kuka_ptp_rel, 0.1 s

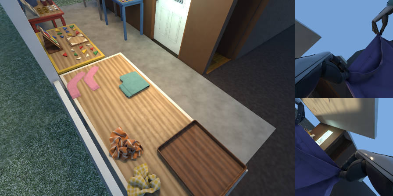R joints 82 51 -56 117 43 -60 48, 550 -162 1432, 61 22 -76, 72 27 65, 0, tips 15 39 125, 22 49 125, 3 48 126. L joints 57 27 -10 111 53 -76 4, 547 168 1432, 54 -36 -76, -63 43 -65, 0, tips 17 -43 123, 21 -56 126, 5 -53 125. Torso joints 501. Base. Camera -73 1090 1970, 59 23 -77, 41 -91 4

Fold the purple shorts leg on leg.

R: PTP_REL {A1 -0.01, A2 -0.02, A3 -0.01, A4 -0.05, A5 0.00, A6 0.03, A7 -0.03}
L: PTP_REL {A1 0.01, A2 -0.01, A3 -0.02, A4 -0.05, A5 -0.01, A6 0.02, A7 -0.03}
SET_base({forward 30.2, left -8.1, turn_left 1.97})
